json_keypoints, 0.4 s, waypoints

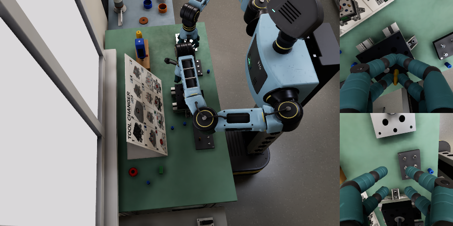R 348 -283 1000, 0 0 -100, -99 16 0, 26, tips 19 -21 131, 19 21 131, -19 21 131, -19 -21 131. L 391 -91 992, -1 1 -100, -48 -87 -1, 0, tips 19 4 129, 19 -5 130, -19 -10 131, -19 9 131. Base. Camera 482 577 2106, -1 -41 -91, -100 8 -2
{"right": {"points": [348.1, -283.6, 1119.8, 370.9, -287.0, 999.8, 325.7, -279.8, 999.7], "thumb": [18.6, -20.7, 131.3], "index": [18.6, 21.3, 130.7], "middle": [-18.6, 20.8, 131.2], "ring": [-18.6, -20.7, 131.3]}, "left": {"points": [391.8, -92.3, 1112.1, 385.8, -99.7, 992.0, 395.5, -82.2, 992.1], "thumb": [18.6, 4.4, 129.2], "index": [18.6, -5.1, 129.8], "middle": [-18.6, -10.5, 131.1], "ring": [-18.6, 8.7, 131.1]}, "base": [0.0, 0.0, 0.000]}

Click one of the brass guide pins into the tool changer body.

{"right": {"points": [348.2, -283.4, 1119.8, 371.2, -286.7, 999.8, 325.6, -279.5, 999.7], "thumb": [18.6, -20.7, 131.5], "index": [18.6, 22.2, 130.7], "middle": [-18.6, 20.9, 131.2], "ring": [-18.6, -20.5, 131.2]}, "left": {"points": [393.1, -119.4, 1079.4, 388.1, -127.9, 959.3, 397.8, -110.4, 959.4], "thumb": [18.6, -15.1, 116.7], "index": [18.6, 25.8, 106.7], "middle": [-18.6, 24.7, 107.2], "ring": [-18.6, -26.9, 106.2]}, "base": [0.0, -0.1, 0.000]}
